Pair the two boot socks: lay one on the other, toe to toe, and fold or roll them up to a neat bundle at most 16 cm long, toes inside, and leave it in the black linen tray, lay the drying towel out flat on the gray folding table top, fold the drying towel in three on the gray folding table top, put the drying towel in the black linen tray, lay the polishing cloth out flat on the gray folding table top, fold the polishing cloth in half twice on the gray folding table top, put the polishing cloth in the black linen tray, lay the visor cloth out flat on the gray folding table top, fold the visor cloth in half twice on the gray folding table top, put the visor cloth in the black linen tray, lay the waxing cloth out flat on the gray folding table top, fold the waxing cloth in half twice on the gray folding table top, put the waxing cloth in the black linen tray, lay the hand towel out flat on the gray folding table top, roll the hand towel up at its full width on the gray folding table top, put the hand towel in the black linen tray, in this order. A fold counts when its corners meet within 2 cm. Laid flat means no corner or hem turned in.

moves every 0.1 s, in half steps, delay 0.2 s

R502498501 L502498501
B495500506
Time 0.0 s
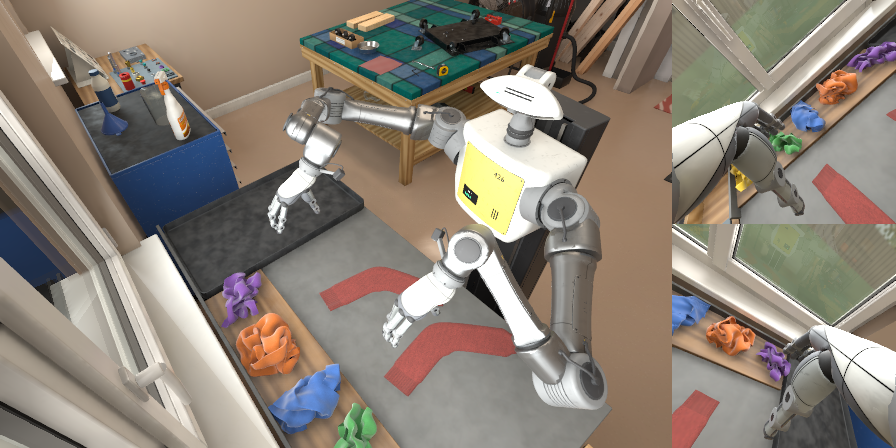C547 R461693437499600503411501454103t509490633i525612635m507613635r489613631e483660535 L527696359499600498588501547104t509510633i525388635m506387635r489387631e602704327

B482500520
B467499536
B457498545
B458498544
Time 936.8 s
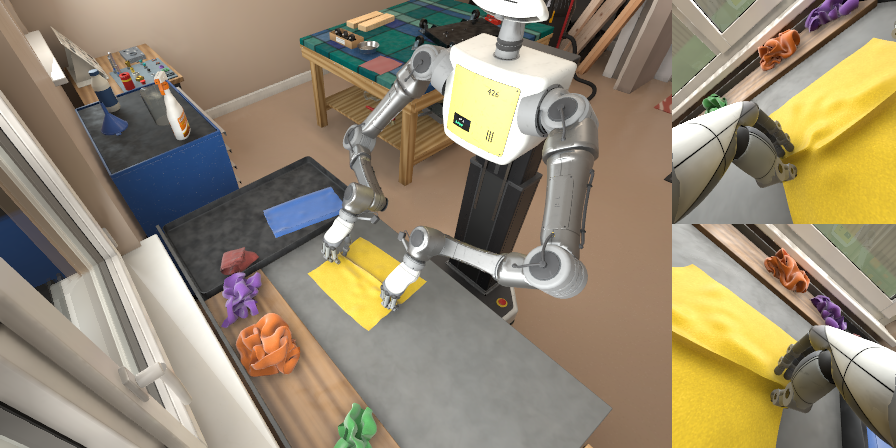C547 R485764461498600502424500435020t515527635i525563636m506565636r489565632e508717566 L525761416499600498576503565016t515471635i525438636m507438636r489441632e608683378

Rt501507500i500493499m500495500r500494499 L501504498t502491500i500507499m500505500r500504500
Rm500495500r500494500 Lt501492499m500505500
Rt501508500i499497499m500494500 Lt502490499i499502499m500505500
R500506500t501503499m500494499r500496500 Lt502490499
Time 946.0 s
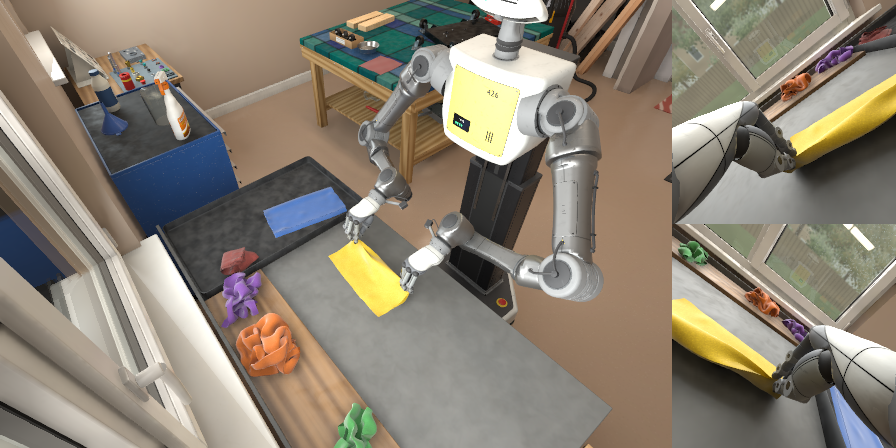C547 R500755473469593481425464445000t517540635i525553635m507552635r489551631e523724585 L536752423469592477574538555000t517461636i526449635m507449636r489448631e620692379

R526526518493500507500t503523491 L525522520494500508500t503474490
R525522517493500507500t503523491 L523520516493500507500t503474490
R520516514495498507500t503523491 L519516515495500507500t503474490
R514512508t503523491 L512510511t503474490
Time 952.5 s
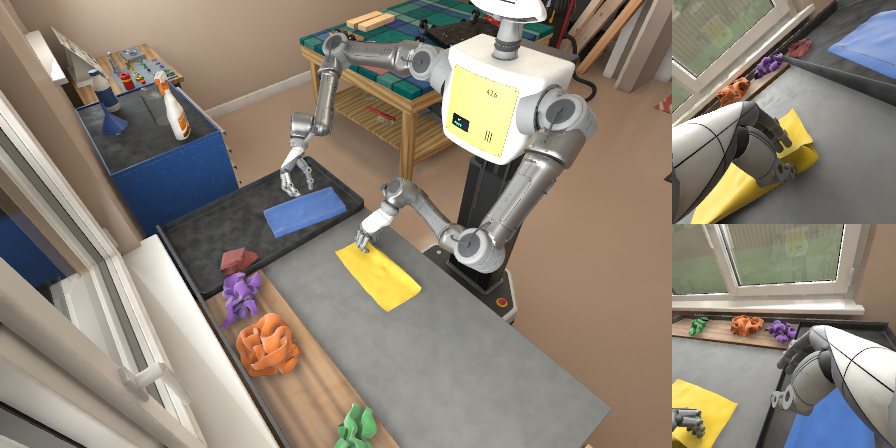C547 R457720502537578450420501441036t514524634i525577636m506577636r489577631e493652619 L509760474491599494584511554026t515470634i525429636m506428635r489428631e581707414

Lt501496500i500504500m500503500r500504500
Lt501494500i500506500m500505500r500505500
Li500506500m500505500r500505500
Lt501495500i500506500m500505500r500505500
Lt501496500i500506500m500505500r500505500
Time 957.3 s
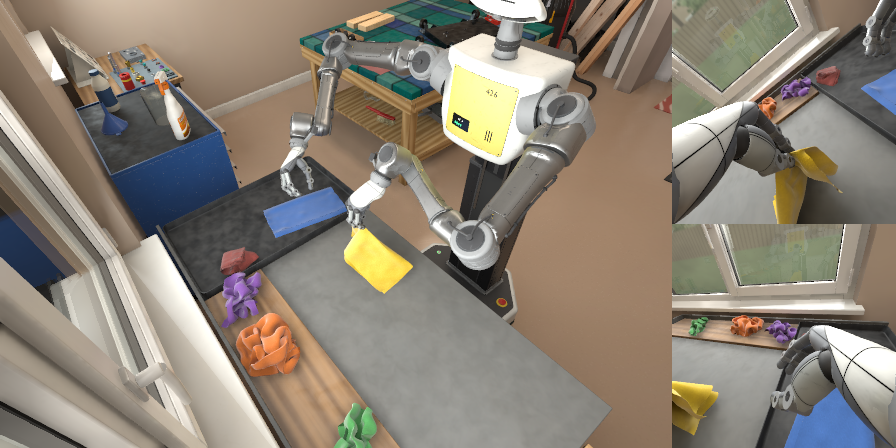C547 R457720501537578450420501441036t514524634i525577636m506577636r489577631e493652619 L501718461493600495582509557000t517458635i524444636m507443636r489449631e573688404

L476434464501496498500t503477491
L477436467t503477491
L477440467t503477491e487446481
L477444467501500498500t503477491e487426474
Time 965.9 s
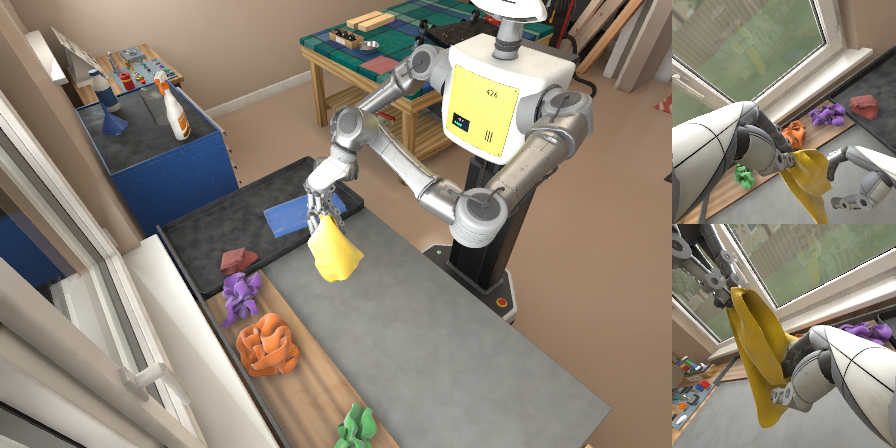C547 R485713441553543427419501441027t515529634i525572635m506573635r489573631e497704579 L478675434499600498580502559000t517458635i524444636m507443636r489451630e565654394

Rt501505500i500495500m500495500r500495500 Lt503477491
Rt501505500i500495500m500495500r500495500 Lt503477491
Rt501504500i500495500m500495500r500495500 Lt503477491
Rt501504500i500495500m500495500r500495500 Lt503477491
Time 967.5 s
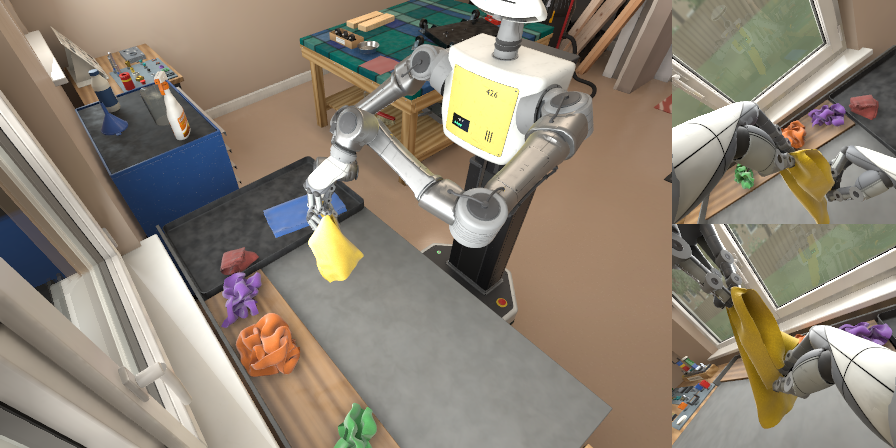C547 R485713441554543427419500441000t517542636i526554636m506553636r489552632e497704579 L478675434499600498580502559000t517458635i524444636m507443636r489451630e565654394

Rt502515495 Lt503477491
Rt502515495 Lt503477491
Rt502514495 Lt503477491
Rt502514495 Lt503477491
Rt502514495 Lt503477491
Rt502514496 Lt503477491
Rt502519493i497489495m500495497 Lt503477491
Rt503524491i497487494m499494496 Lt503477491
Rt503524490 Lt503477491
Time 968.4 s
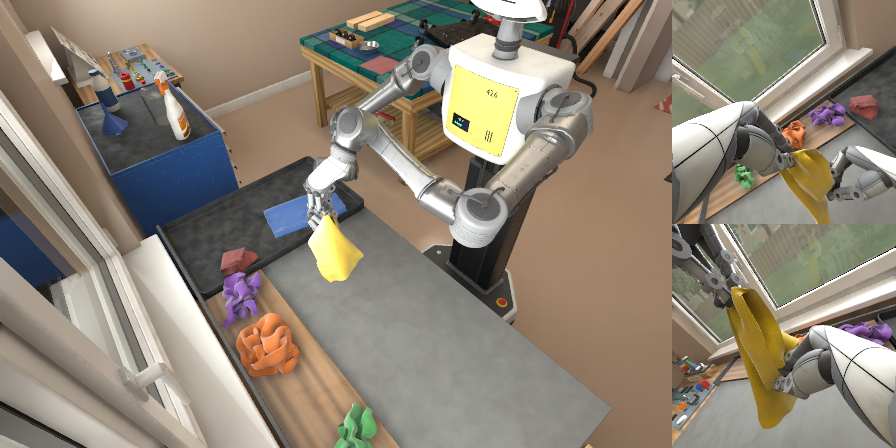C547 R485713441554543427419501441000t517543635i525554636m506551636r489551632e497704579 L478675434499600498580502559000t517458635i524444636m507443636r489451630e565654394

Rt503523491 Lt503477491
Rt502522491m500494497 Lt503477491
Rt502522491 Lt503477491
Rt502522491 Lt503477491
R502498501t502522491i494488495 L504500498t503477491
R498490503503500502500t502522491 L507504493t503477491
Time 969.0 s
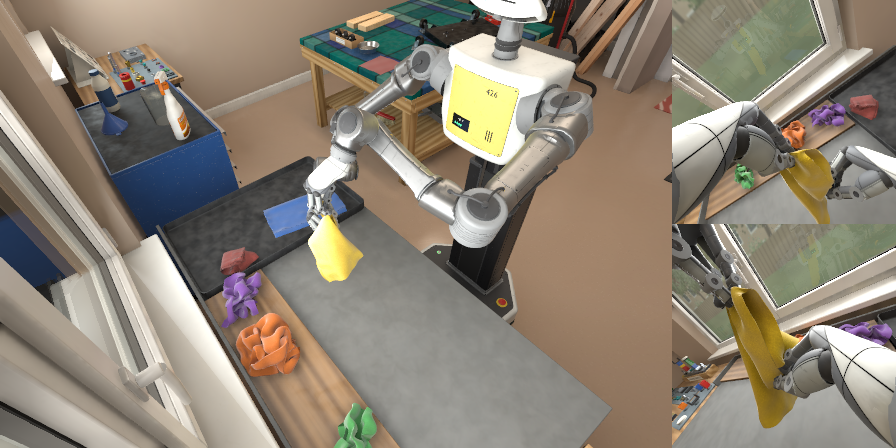C547 R485713441554543427419500441000t518545635i528553635m506551635r489551632e497704579 L478675434499600498580502559000t517458635i524444636m507443636r489451630e565654394

R494478505508500506500t502522491i495487495 L513508485t503477491
R487464508514500512500t502521491 L519514477t503477491
R484452509519500515500t502522491 L525518471t503477491
R480448511521500515500t502522491 L527522468t503477491
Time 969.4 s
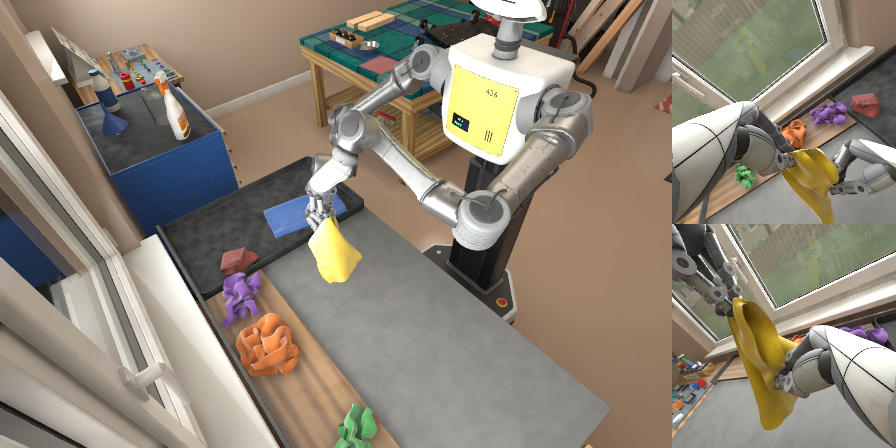C547 R484710442552547429419500441000t518545635i526553635m507551635r489551631e495702580 L479677432499600498580502559000t517458635i524444636m507443636r489451630e566654392

R481446513521498515500t502522491e448422498 L529522469t503477491
R481448513521498515500t502522491 L526522469t503477491
R482450512520500514500t502522491 L525522471t503477491
R486458510516500511500t502522491 L520516475t503477491e525506481
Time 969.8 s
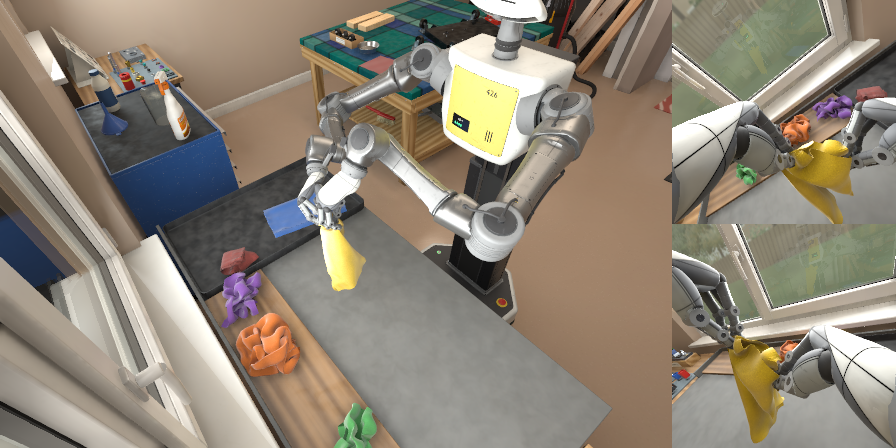C547 R479700445546563437420500441000t518545635i527552635m507551635r489551631e486690580 L485682425499600498581502559000t517458635i524444636m507443636r489451630e573658388

R488468506511500508500t502522491 L515510481t503477491
R495482504507500505500t502522491 L510504490t503477491
Rt502522491 Lt503477491
Rt502522491 Lt503477491
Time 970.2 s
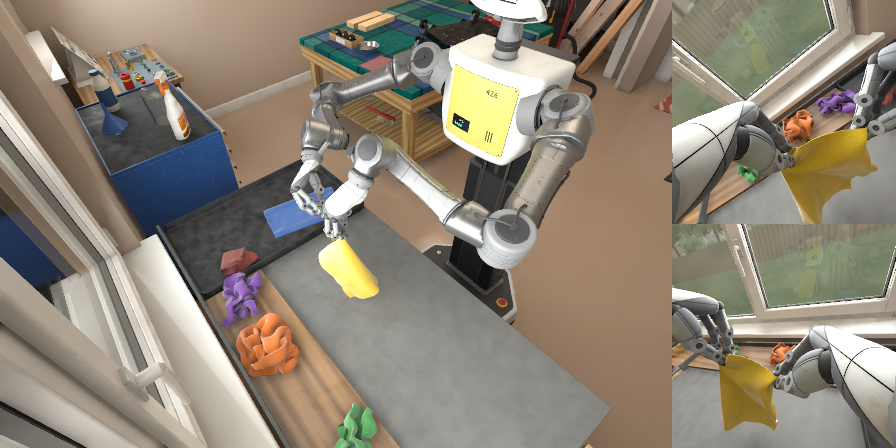C547 R475693447541572444419500441000t518545635i528552635m507551635r489551631e480678579 L488685420499600498580502559000t517458635i524444636m507443636r489451630e578660384

Rt502522491 Lt503477491
Rt502522491 Lt503477491
Rt502522491 Lt503477491
Rt502522491 Lt503477491
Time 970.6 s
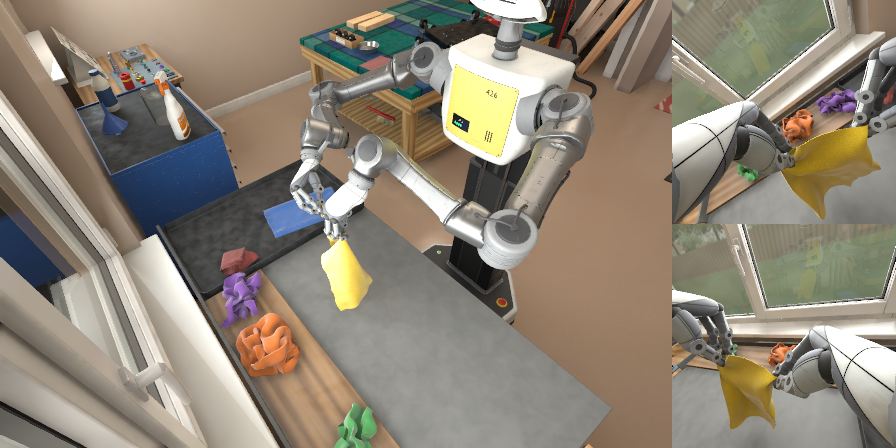C547 R475693447541572444419500441000t518545635i528552635m507551635r489551631e479677579 L488685420499600498580502559000t517458635i524444636m507443636r489451630e579660383

Rt502522491 Lt503477491
Rt502522491 Lt503477491
Rt502522491 Lt503477491
Rt502522491 Lt503477491
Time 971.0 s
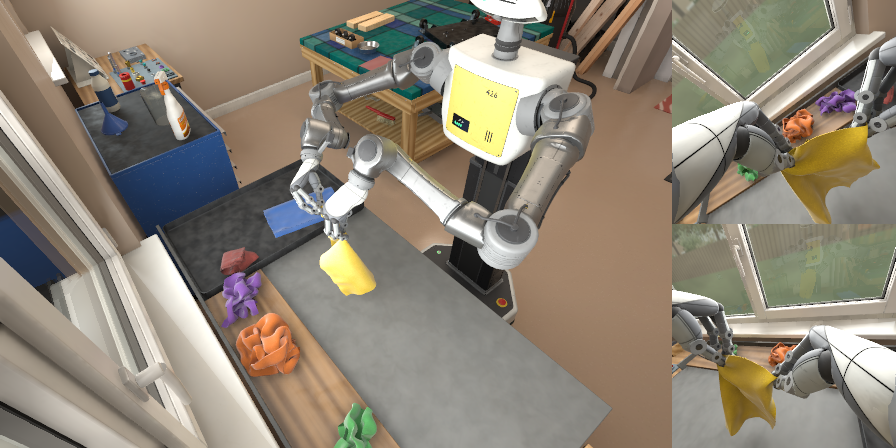C547 R475693447541572444419500441000t518545635i528552635m507551635r489551631e479677579 L488685420499600498580502559000t517458635i524444636m507443636r489451630e579660383

Rt502522491 Lt503477491
Rt502522491 Lt503477491
Rt502522491 Lt503477491
Rt502522491 Lt503477491
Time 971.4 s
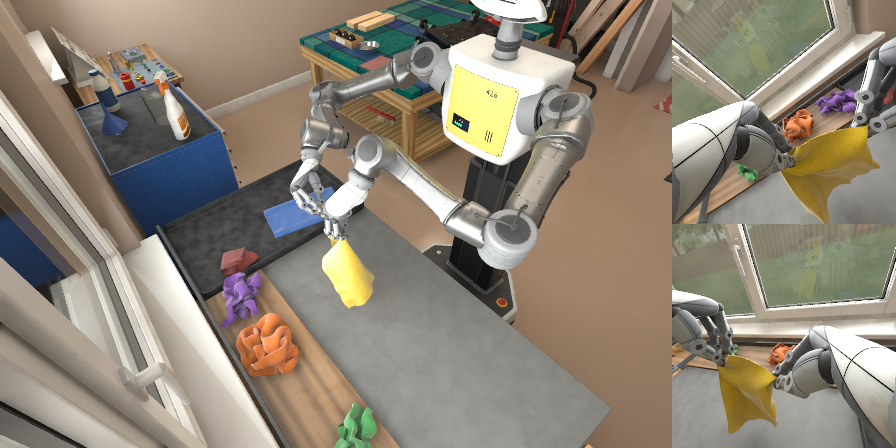C547 R475693447541572444419500441000t518545635i528552635m507551635r489551631e479677579 L488685420499600498580502559000t517458635i524444636m507443636r489451630e579660383

Rt502522491 Lt503477491
Rt502522491 Lt503477491
Rt502522491 Lt503477491
Rt502522491 Lt503477491
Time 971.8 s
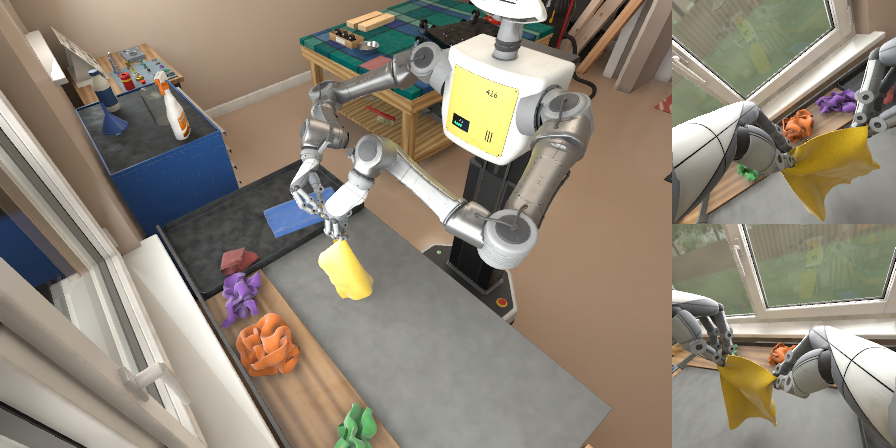C547 R475693447541572444419500441000t518545635i528552635m507551635r489551631e479677579 L488685420499600498580502559000t517458635i524444636m507443636r489451630e579660383

Rt502522491 Lt503477491
Rt502522491 Lt503477491
Rt502522491 L503496500t502478491i498514495r500499500
R500496500t502522491 L503492500502500501500t501489495i500504498m499500498r500491501
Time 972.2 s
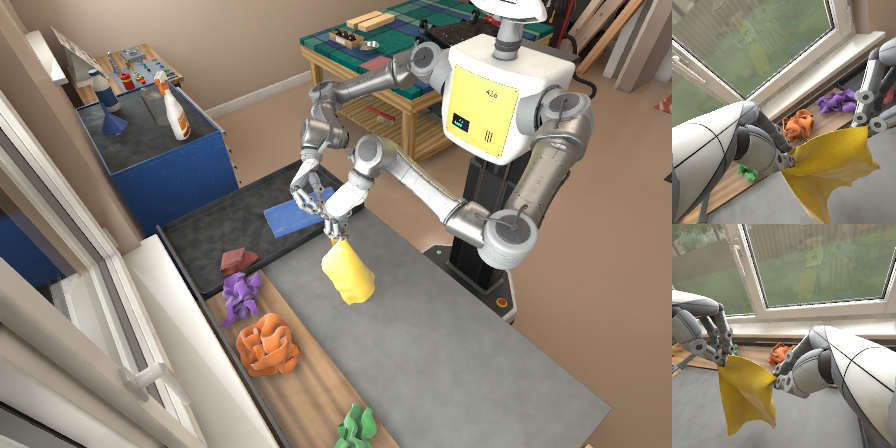C547 R475693447541572444419500441000t518545635i528552635m507551635r489551631e479677579 L488685420499600498580502559000t517458635i524444636m507443636r489451630e579660383

R499494502t502522491 L504488498t499506498i502488500m499488499r500485501
R496494502t502522491 L505484496502500501500t498515499i501480500m499481500r500473502
R496494502t502522491 L507480493503500502500t497517500i500480500m499482500r500480501
R497492500t502522491 L508482491505500503500t498512501i500487499m500491500r500489500
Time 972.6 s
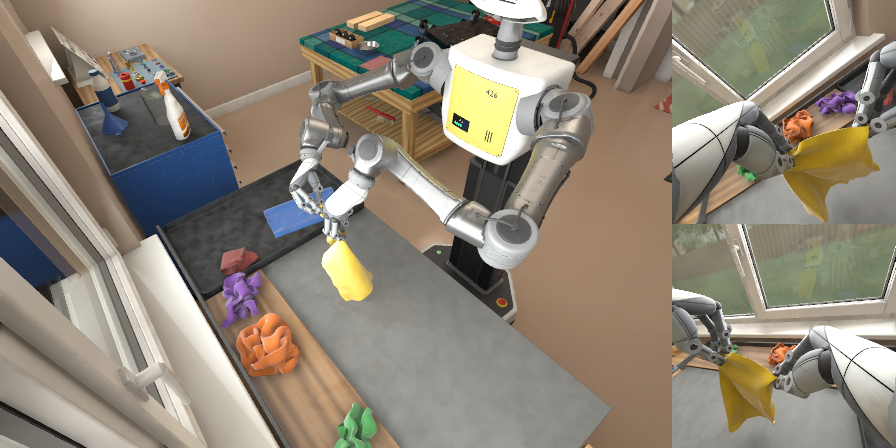C547 R474693447541572444419500441000t518545635i528552635m507551635r489551631e479677579 L488684420498600499580502559004t517459633i525441637m507437635r489440631e579660383

R498488499t502522491 L511486488i500496499
R500488497t502522491 L512490486505500503500
R499486494502500501500t502522491 L517494483507498505500
R499478492503500502500t502522491 L527500475511496508500
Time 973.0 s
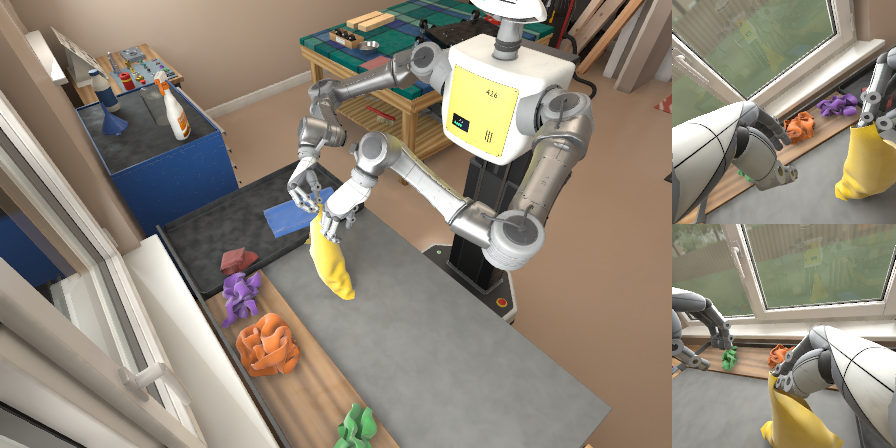C547 R473691447541572444419500441000t518545635i528552635m507551635r489551631e479675579 L489681418497600501580502559035t514475634i525424635m506424635r489424631e581659382

R501468488503500502500t502522491 L541504465514494512500
R500460486503500502500t502522491 L554508454517494514500
R500454483503500502500t502522491e482464473 L563512449517494514500
R500452478503500502500t502522491 L567516449518494513500
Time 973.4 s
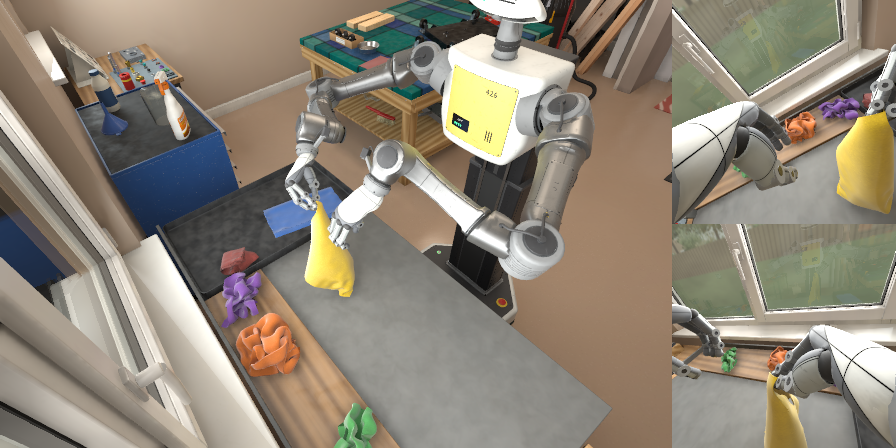C547 R472687445540574446419501441000t518545635i528552635m507551635r489551631e477672577 L495681413489599509578502562035t514475634i525424635m507424635r489424631e590663377

R502454480503500502500t502522491 L565518452518494513500e602524473
R504460481503500502500t502522491 L559518461517494514500
R504466481503500502500t502522491 L551520469517492514500
R505470479502500504500t502522491 L543524476517490517500
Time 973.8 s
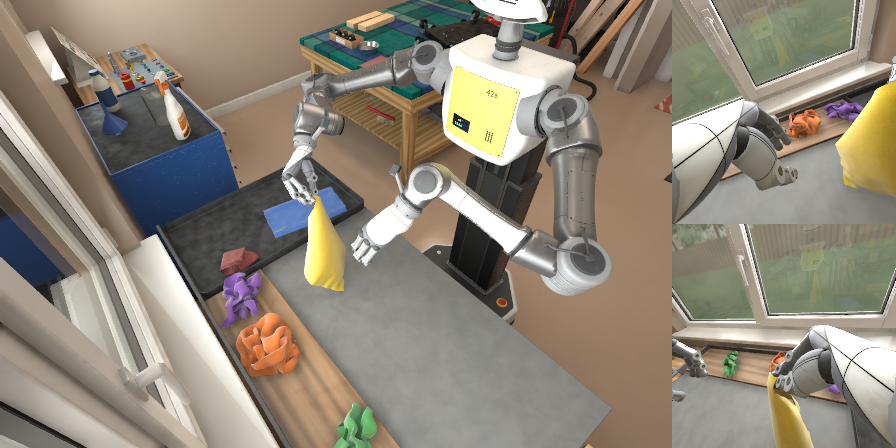C547 R472678441539575447419501441000t518545635i528552635m507551635r489551631e474665571 L508685402479595521575502566035t514475634i525424635m507424635r489424631e611669371

R505474479502500504500t502522491 L539530479520488521500
R507476480503500502500t502522491 L538536480520488521500
R508476479t502522491 L537542482520488521500
R509476477502500501500t502522491 L535548485520488521500
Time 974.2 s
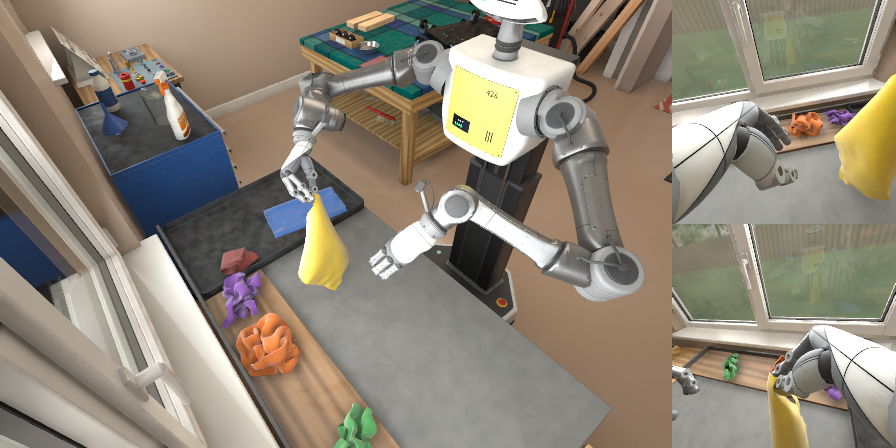C547 R472672436538577449419500441000t518545635i528552635m507551635r489551631e472662565 L517690397464588531570503572035t514475634i525424635m507424635r489424631e630677371

R509478477503500502500t502522491 L534552487520488521500
R510480478t502522491 L531556490520488521500
R512482476503500502500t502522491 L529562493518488523500
R513482475t502522491 L527564497518488523500
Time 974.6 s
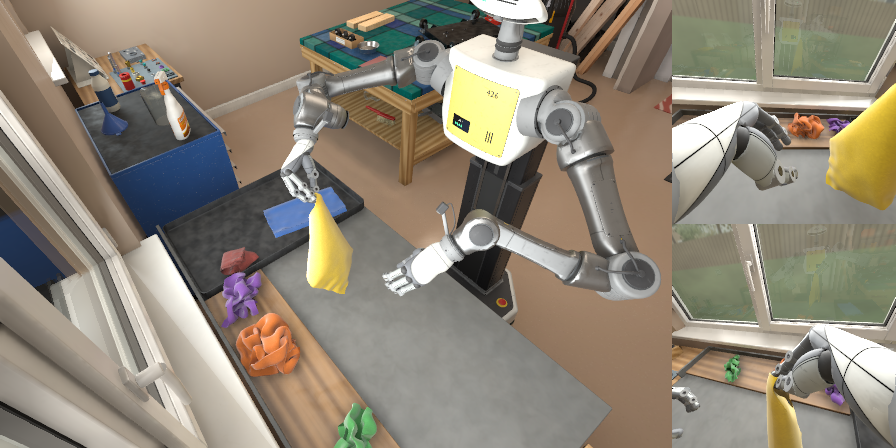C547 R474667431537579451420501441000t518545635i528552635m507551635r489551631e471658559 L524700394449576539563503578035t514475634i525424635m507424635r489424631e648690377

R512486476502500504500t502522491 L522564500518488520500
R510490482t502522491 L517554504516490516500
R505494489t502521491 L511538508511492512500
R503496495t502521491 L505518506
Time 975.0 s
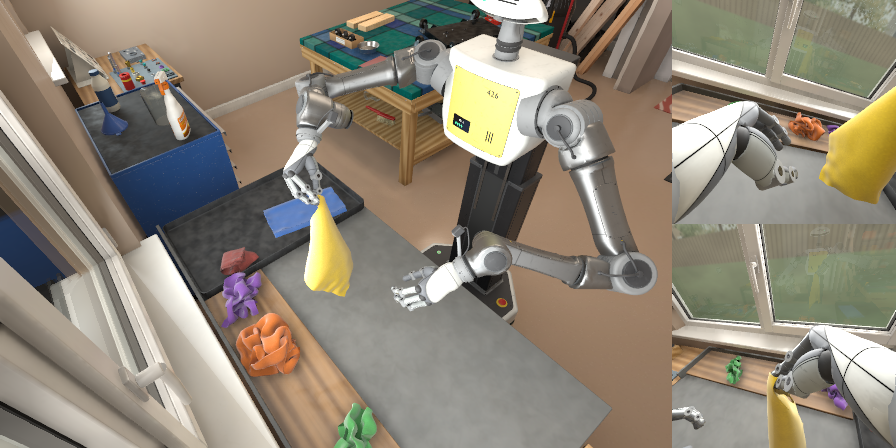C547 R476665426536580452420500440000t518545635i528552635m507551635r489551631e470656552 L529713393435562543556501583035t514475634i525424635m507424635r489424631e661704391

Rt502521491
Rt502521491
Rt502521491
Rt502521491
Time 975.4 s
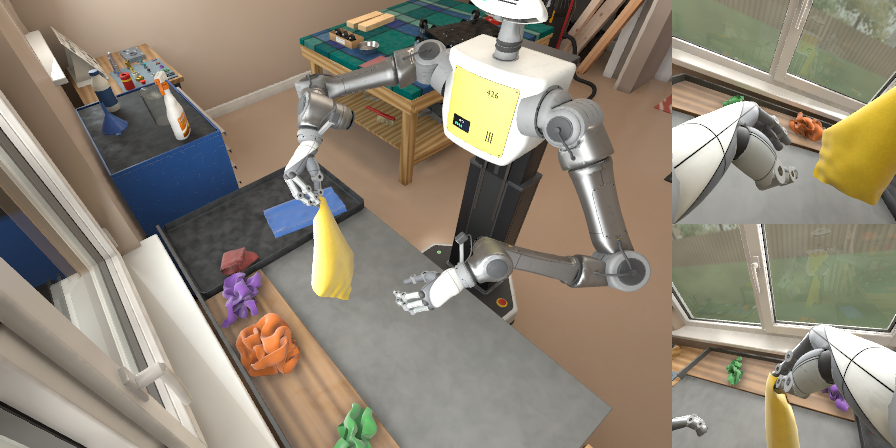C547 R477664424536580452420500441000t518545634i527552635m507551635r489551631e470656549 L530716394431558544554501584035t514475634i525424635m507424635r489424631e664711398

Rt502521491
R501496506t502521491 L499498504
R500498507t502522491
R498498506t502522491 L499498504
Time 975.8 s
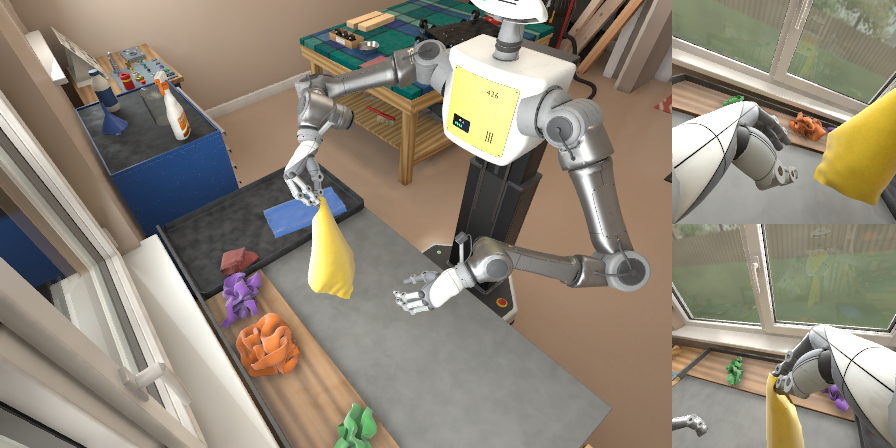C547 R477664424535580452420500441000t518545634i527552635m507551635r489551631e470656549 L530716394431558544554501584035t514475634i525424635m507424635r489424631e664711398

Rt502522491
Rt502521491
Rt502521491
Rt502522491
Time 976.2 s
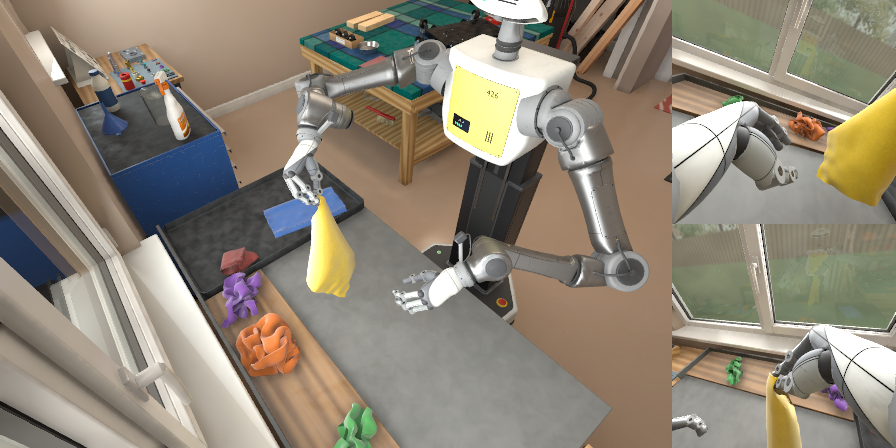C547 R476664425535580452420500441000t518545634i527552635m507551635r489551631e470656550 L529716394431558544554501584035t514475634i525424635m507424635r489424631e663711398

Rt502522491
Rt502522491
Rt502521491
Rt502521491
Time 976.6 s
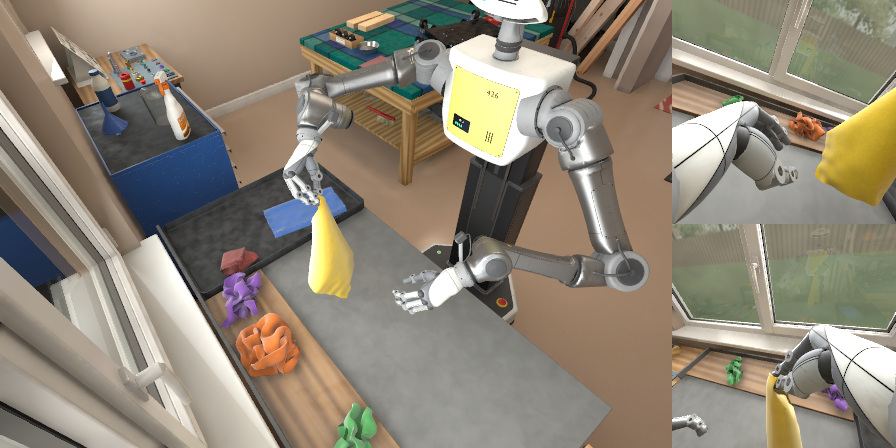C547 R476664425535580452420500441000t518545634i527552635m507551635r489551631e470656550 L529716394431558544554501584035t514475634i525424635m507424635r489424631e663711398

Rt502522491
Rt502522491
Rt502522491
Rt502521491
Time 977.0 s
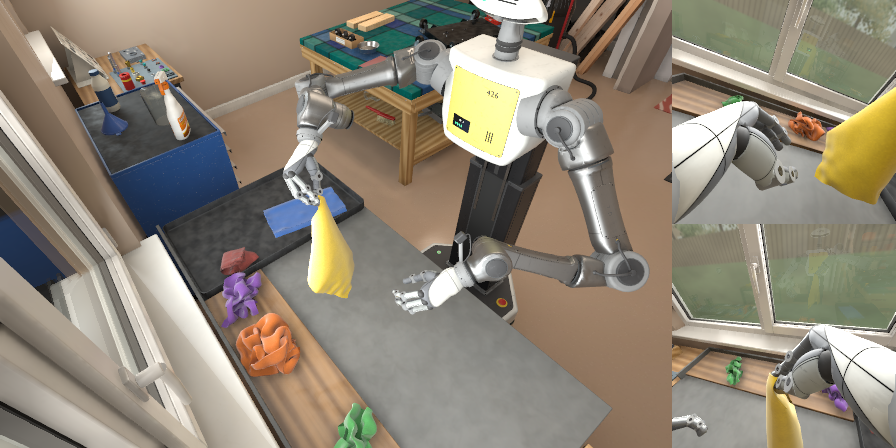C547 R476664425535580452420500441000t518545634i527552635m507551635r489551631e470656550 L529716394431558544554501584035t514475634i525424635m507424635r489424631e663711398

Rt502521491
Rt502522491
Rt502522491
Rt502522491
Rt502522491
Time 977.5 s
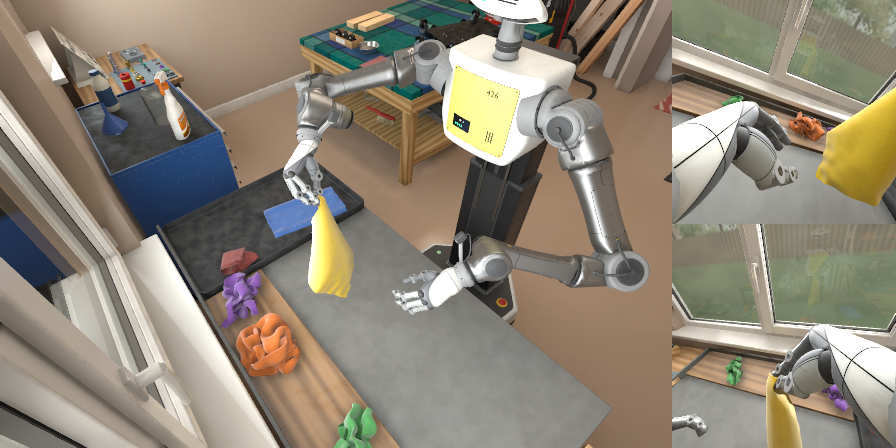C547 R476664425535580452420500441000t518545634i527552635m507551635r489551631e470656550 L529716394431558544554501584035t514475634i525424635m507424635r489424631e663711398

Rt502521491
Rt502522491
Rt502522491
Rt502522491
Rt502522491
Rt502522491
Rt502522491
R502498501502502504500t502522491
R502498501504506508500t502522491
R503496500506510512500t502522491
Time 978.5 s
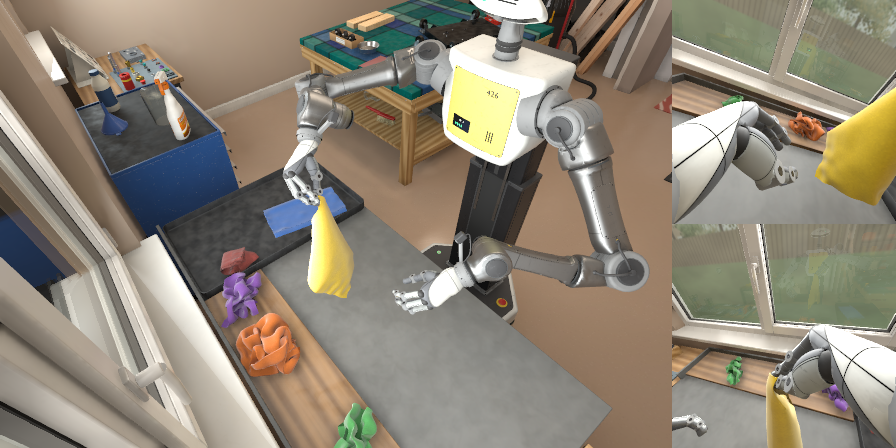C547 R476664425535580452419500441000t518545634i527552635m507551635r489551631e470656550 L529716394431558544554501584035t514475634i525424635m507424635r489424631e663711398

R501496498509512516500t502522491
R501496498510512517500t502522491
R501496498510512517500t502522491e499478473
R503498500510512517500t502521491
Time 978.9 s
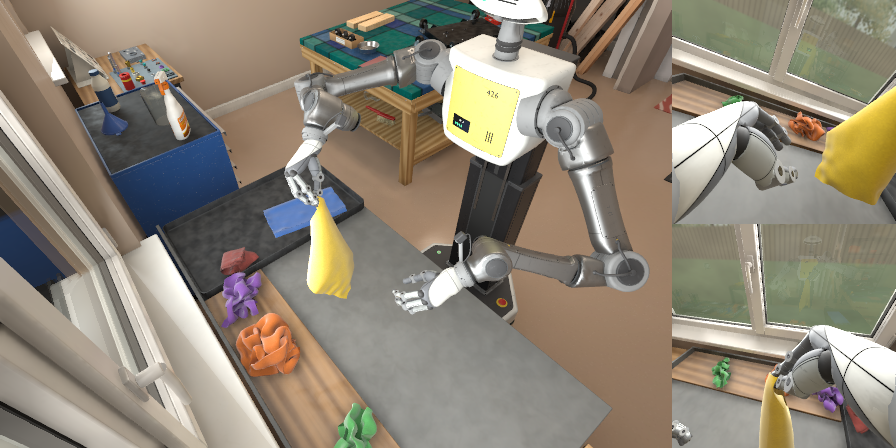C547 R476664424524586454416495447000t518545634i527552635m506550635r489551631e470654547 L529716394431558544554501584035t514475634i525424635m507424635r489424631e663711398

R503496500511512520500t502521491
R503498500511512520500t502522491
R501498498510512517500t502521491
R501498498510512517500t502521491
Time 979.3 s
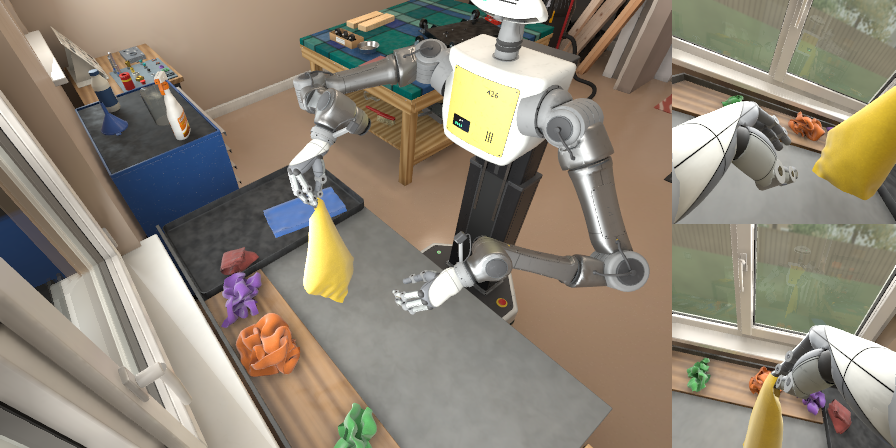C547 R475664424508591459412487453000t518545634i527552635m506550635r489551631e470650542 L529716394431558544554501584035t514475634i525424635m507424635r489424631e663711398

R501496498509512518500t502521491
R501498498509512518500t502521491
R501498498510512517500t502521491
R501498498510512517500t502521491
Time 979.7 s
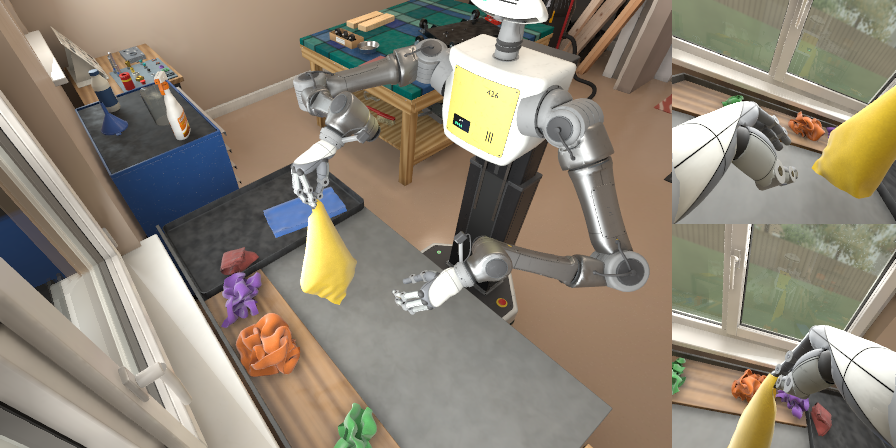C547 R474665423493593465411479460000t518545634i527552635m506550635r489551631e471647535 L529716394431558544554501584035t514475634i525424635m507424635r489424631e663711398

R501498498509512518500t502521491
R501498498509512518500t502521492
R501498498510512517500t502521492
R501498498510512517500t502521491e511484464
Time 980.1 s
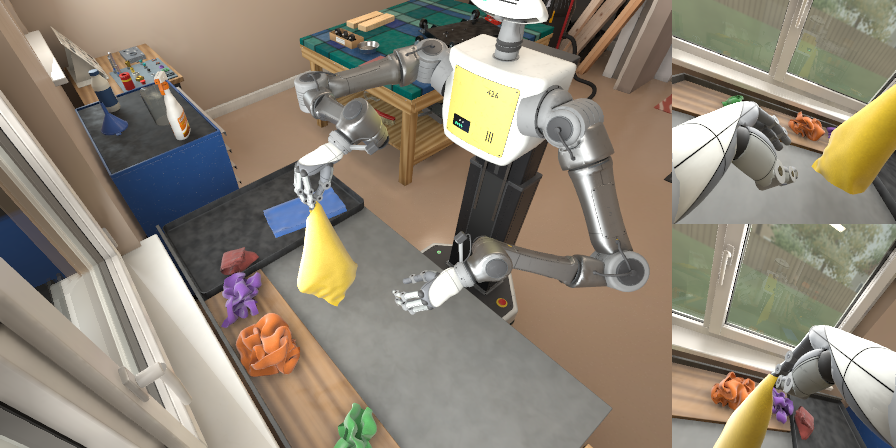C547 R473665423480594472411471466000t518545634i527552635m506550635r489551631e473644528 L529716394431558544554501584035t514475634i525424635m507424635r489424631e663711398

R501500498510512517500t502521491
R500498500509514518500t502521491
R503500500509512518500t502521491
R500498500509510516500t502521491
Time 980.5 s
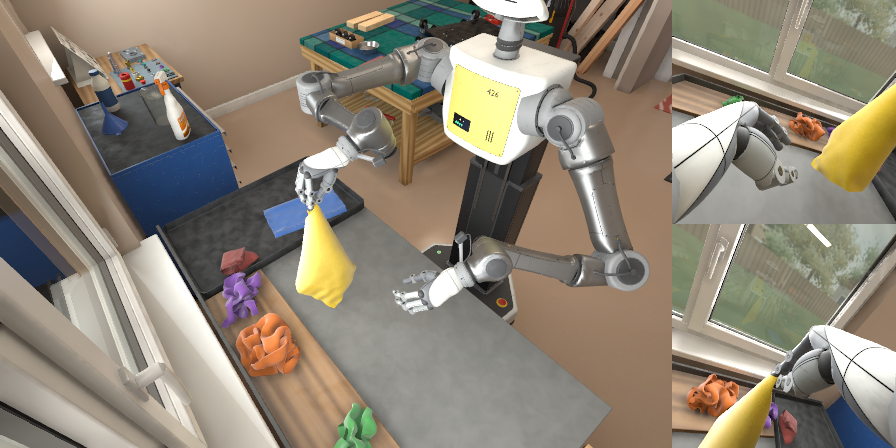C547 R473665422465592482413461472000t518545634i527552635m506550635r489551631e475641521 L529716394431558544554501584035t514475634i525424635m507424635r489424631e663710399

R500500500506508509500t502521491
R500500503504504505500t502521491
R500498503t502521491
Rt502521491
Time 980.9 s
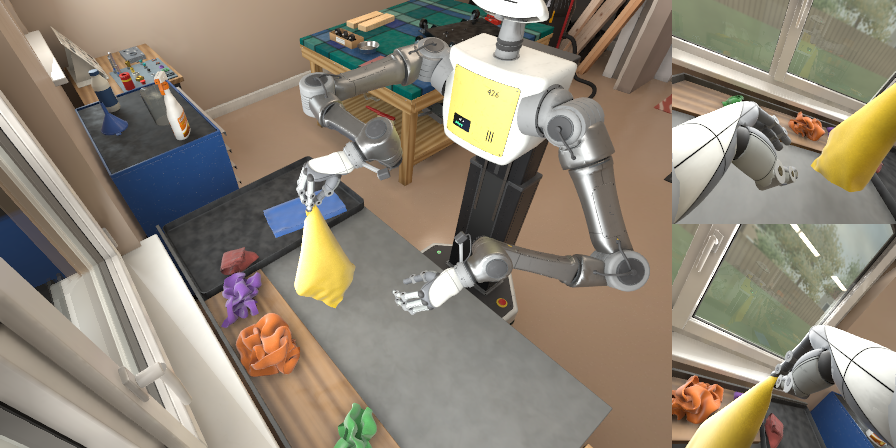C547 R472665422455589489415454475000t518545634i527552635m506550635r489551631e477640515 L529716394431558544554501584035t514475634i525424635m507424635r489424631e663710399

Rt502521491
Rt502521491
Rt502521491
Rt502521492
Rt502521492
Rt502521491
Rt502521491
Rt502521491
Rt502521491
Rt502521491
Rt502521491
Rt502521491
Rt502521491
Rt502521491
Rt502521491
Rt502521491
Rt502521491
Rt502521491
Rt502521491
Rt502521491
Rt502521491
Rt502521491
R502498504500498500500t502521491
R501498506501492498500t502521491
R498498506502484497500t502521491e487490525
R497496508503476495500t502521491 Le499496492
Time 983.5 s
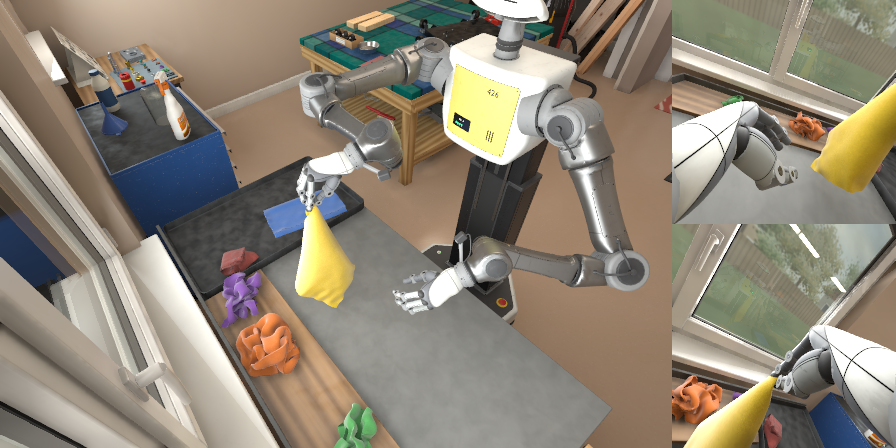C547 R472665422454588490415453474000t518545634i527552635m506550635r489551631e477640515 L529716394431558544554501584035t514475634i525424635m507424635r489424631e663710399

R499496509506472495500t502521492
R499494509507470493500t502521492
R499500509506468492500t502521492
R498496506505468493500t502521492
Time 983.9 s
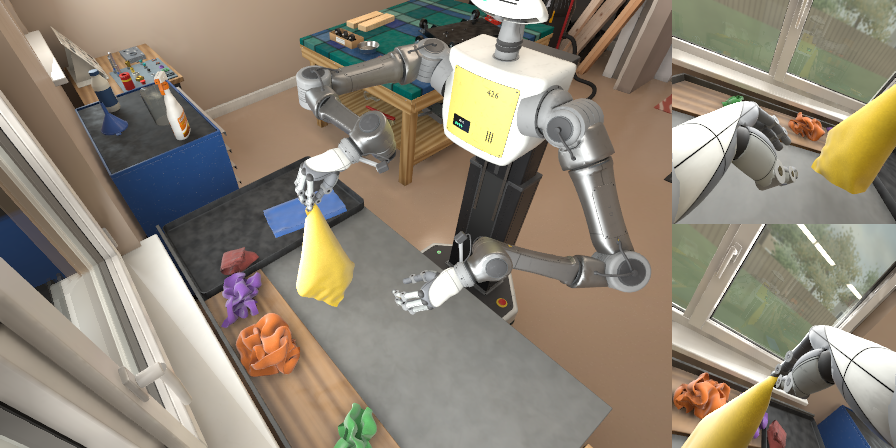C547 R472664422459590486419457460000t518546634i527552635m506550635r489551631e475637522 L529716394431558544554501584035t514475634i525424635m507424635r489424631e663710398

R500498507505470493500t502521491
R500498507506470495500t502521491
R500496507507468493500t502521492
R500496507506468492500t502520492
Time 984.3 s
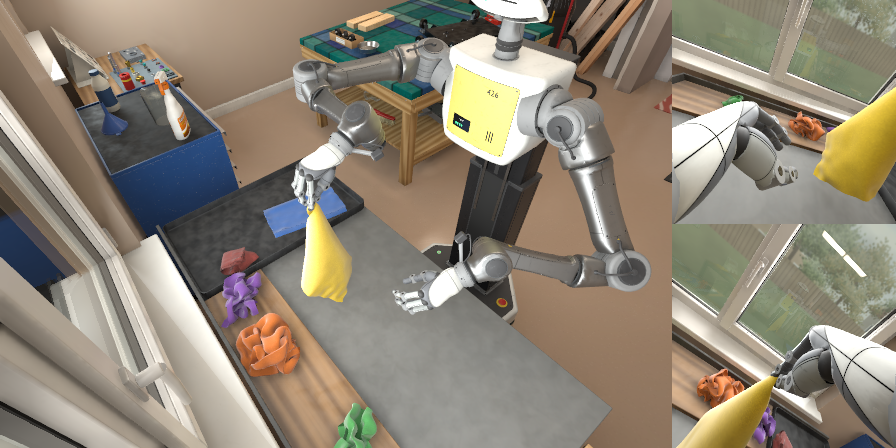C547 R472665423467593482428463441000t518546634i528552635m507551635r489551631e472636531 L529716394431558544554501584035t514475634i525424635m507424635r489424631e663710398

R499496509505470493500t502520491
R499498509505470493500t502520491
R498496506505468493500t502520491
R498498506507468493500t502520491
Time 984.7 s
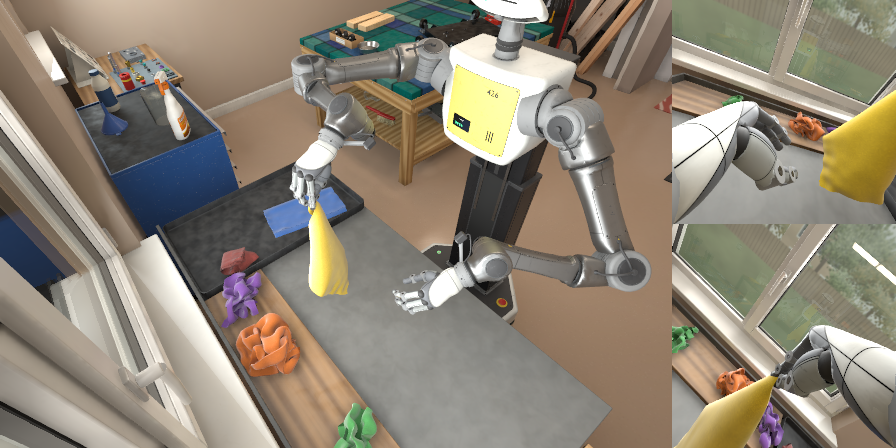C547 R472665424475595481442469424000t518546634i528552635m507552636r489551631e470635539 L529716394431558544554501584035t514475634i525424635m507424635r489424631e663710398

R500498507507470493500t502520492e498480523
R501498506506470492500t502520492
R501496506505470493500t502520492
R498496506506470495500t502520492
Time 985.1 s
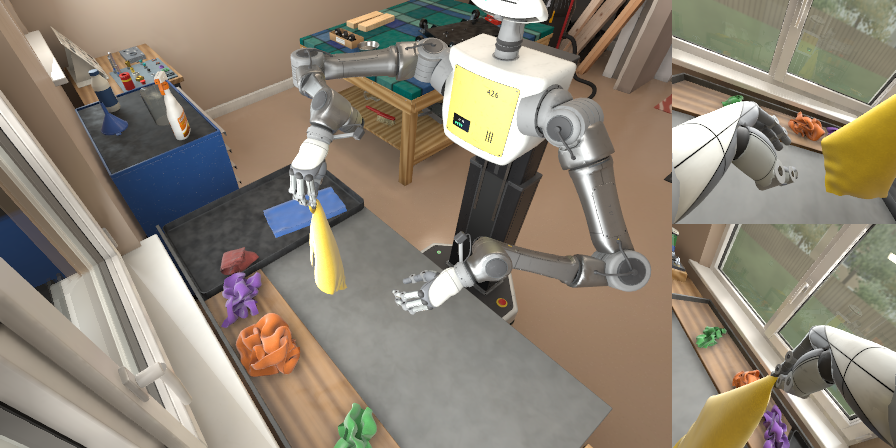C547 R472665425484597481460476412000t518546634i527551635m507552636r489551631e469632544 L529716394431558544554501584035t514475634i525424635m507424635r489424631e663710398

R498496506506470495500t502520491
R501496506506470495500t502520491
R501496506505468496500t502520491
R501496506503468500500t502520492
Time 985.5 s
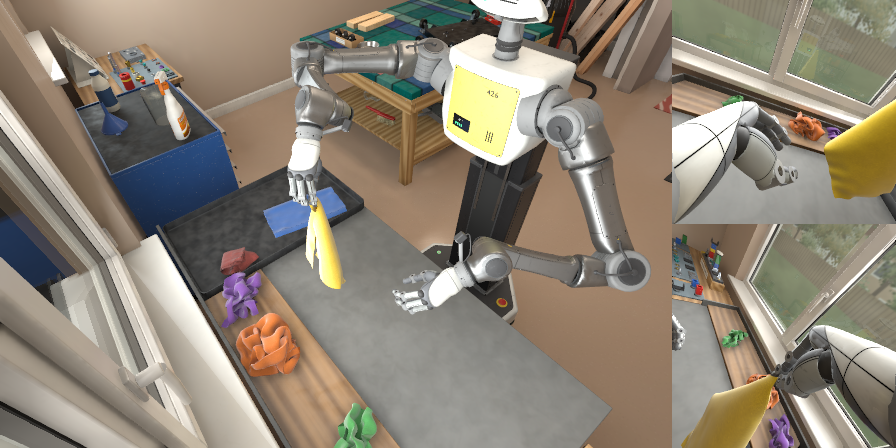C547 R472665426492598483479482404000t518546634i527551635m507552636r489551631e470628547 L529716394431558544554501584035t514475634i525424635m507424635r489424631e663710398

R501498506503468502500t502520492
R503498507503468502500t502520492
R503498507504470501500t502520492
R503498507506470502500t502520492e502496480
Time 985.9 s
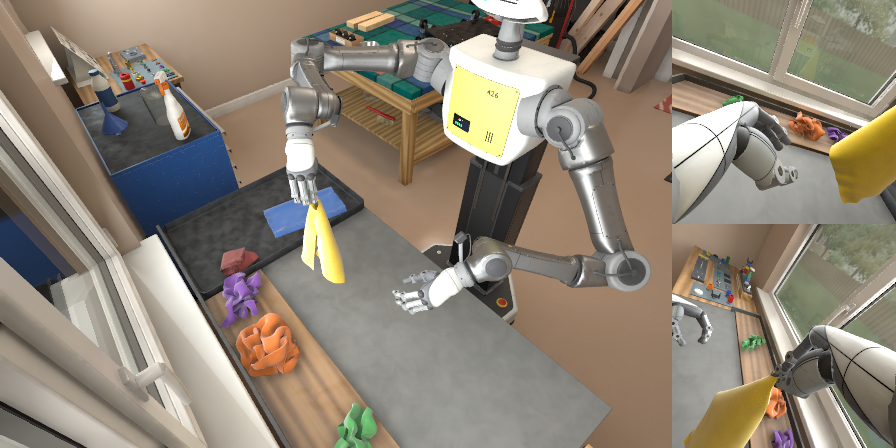C547 R472665427496599485502485401000t518546634i527551635m507552636r489551631e470626547 L529716394431558544554501584035t514475634i525424635m507424635r489424631e663710398

R504498505505468503500t502520492
R504496505503468502500t502520491
R504498505504468501500t502520491
R504498508504468501500t502520491
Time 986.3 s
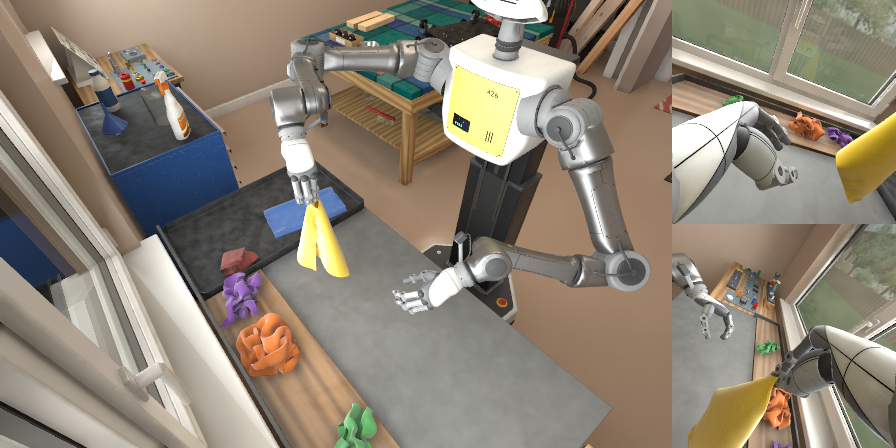C547 R472665428498599487525488404000t518547634i527552635m507552636r489551631e470626544 L529716394431558544554501584035t514475634i525424635m507424635r489424631e663710398

R505496506503468502500t502520492
R503496507505468503500t502520492
R504498505506468502500t502520492
R504498505506470502500t502520492
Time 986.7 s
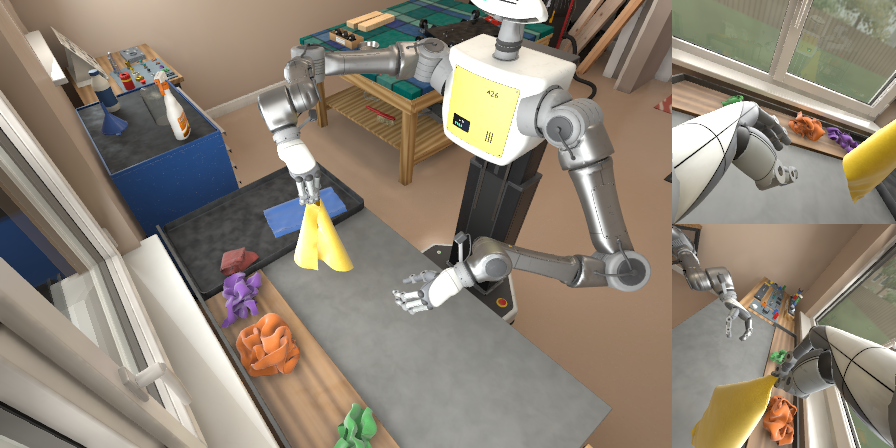C547 R473664429499599489546491412000t518547634i527551635m507552636r489551631e471628539 L529716394431558544554501584035t514475634i525424635m507424635r489424631e663710398

R504500505505470503500t502520491
R504498508503468502500t502520491e509496462
R504498508504468501500t502520491
R505498506506470502500t502520492
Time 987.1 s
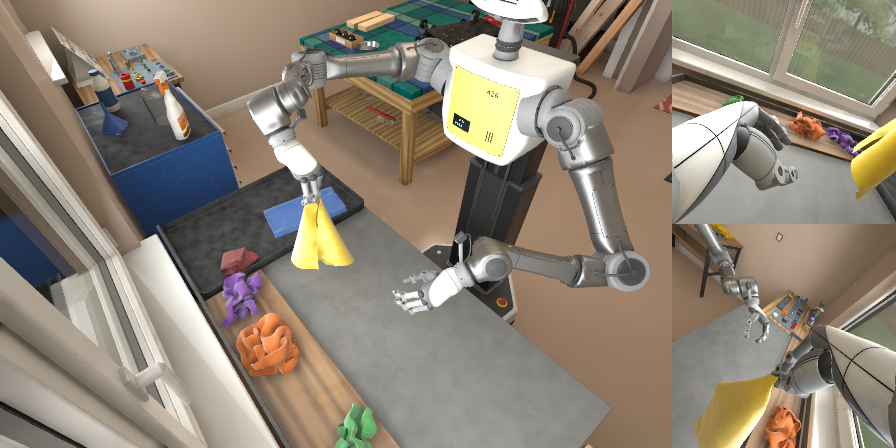C547 R473665429499600493565495424000t518547634i527552635m507552636r489551631e472629533 L529716394431558544554501584035t514475634i525424635m507424635r489424631e663710398

R505498506505470503500t502520492
R505498506505468503500t502520492
R504498508503470502500t502520492
R504498505503478502500t502520491
